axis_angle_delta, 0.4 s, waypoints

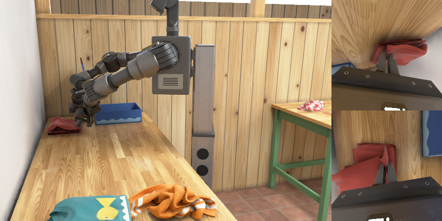R 683 -264 59, 23 -37 -90, -87 -49 -2, 8. L 634 -152 55, 62 -39 -68, 78 45 44, 7. Base. Camera -66 1593 590, 9 -97 -24, -100 -9 0

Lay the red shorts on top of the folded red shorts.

right position: -0.5 -0.4 -0.8; rotation: -0.41 0.01 0.91 1.6; gripper: 0.5
left position: -0.5 -0.2 -0.7; rotation: 0.47 -0.41 0.78 0.6; gripper: 0.6
base: 0.0 0.0 0.0
